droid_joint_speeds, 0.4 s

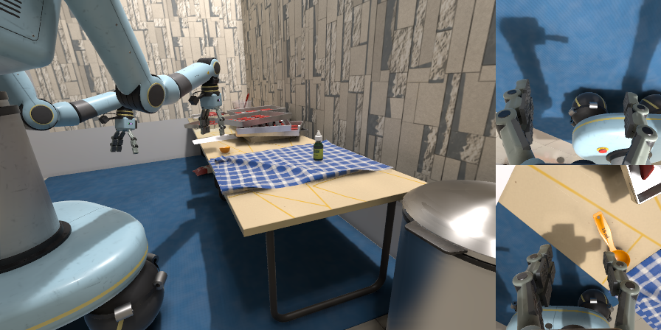R joints 47 -14 81 -10 -104 3, 602 -124 403, 2 6 -100, 1 -100 -6, 63. L joints 32 0 91 0 -114 0, 466 241 332, -24 0 -97, 0 -100 0, 104. Torso joints 65. Camera -158 -704 582, 82 47 -32, 48 -88 -7

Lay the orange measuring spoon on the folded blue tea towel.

[-0.10, 0.11, 0.12, 0.04, -0.05, -0.49, 0.39, 0.00, 0.00, 0.00, 0.00, 0.00, 0.00, 0.00, 0.000]
